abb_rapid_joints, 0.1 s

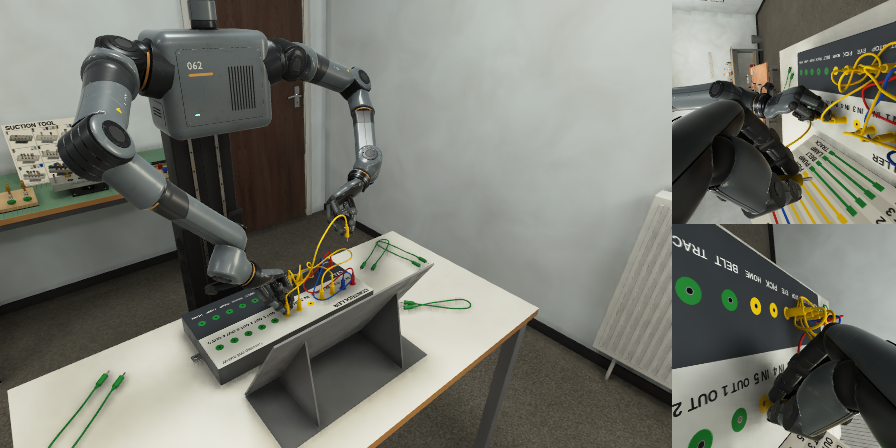R joints 65 38 -119 101 118 7 -108, 382 -14 81, 47 30 -83, -57 82 -3, 1, tips 16 35 124, 24 50 124, 6 55 125, -14 42 56. L joints -11 75 -38 113 -43 29 12, 387 186 246, 67 -32 -67, 43 90 0, 5, tips 16 -33 124, 24 -53 125, 6 -55 125, -13 -42 57. Torso joints 900. Base. Camera 1104 -448 763, -68 57 -46, 63 77 2
T_ROB_R: MoveAbsJ [64.9,38.3,-119.0,100.8,118.3,7.0,-108.2], vmax, fine, tool0;
T_ROB_R: g_MoveTo 1.1;
T_ROB_R: Set_thumb [16.5,34.9,123.9];
T_ROB_R: Set_index [23.8,50.1,124.0];
T_ROB_R: Set_middle [5.6,54.9,125.5];
T_ROB_R: Set_ring [-13.5,42.4,56.3];
T_ROB_L: MoveAbsJ [-11.2,75.4,-38.0,112.8,-42.5,28.8,12.4], vmax, fine, tool0;
T_ROB_L: g_MoveTo 4.9;
T_ROB_L: Set_thumb [16.4,-33.0,124.0];
T_ROB_L: Set_index [24.0,-53.4,124.8];
T_ROB_L: Set_middle [5.6,-55.3,125.2];
T_ROB_L: Set_ring [-13.5,-41.8,56.9];
Set_torso [900.1];
Set_base [0.0,0.0,0.0];

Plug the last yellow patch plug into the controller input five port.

T_ROB_R: MoveAbsJ [63.6,38.3,-118.0,99.8,117.1,6.2,-107.8], vmax, fine, tool0;
T_ROB_R: g_MoveTo 0.0;
T_ROB_R: Set_thumb [20.3,62.8,112.2];
T_ROB_R: Set_index [22.9,38.4,118.5];
T_ROB_R: Set_middle [5.6,40.0,117.5];
T_ROB_R: Set_ring [-13.5,42.4,56.2];
T_ROB_L: MoveAbsJ [-10.9,75.4,-38.1,112.7,-42.5,28.9,12.5], vmax, fine, tool0;
T_ROB_L: g_MoveTo 0.0;
T_ROB_L: Set_thumb [17.5,-45.7,120.4];
T_ROB_L: Set_index [23.1,-47.7,122.7];
T_ROB_L: Set_middle [5.6,-49.3,122.6];
T_ROB_L: Set_ring [-13.3,-41.8,56.8];
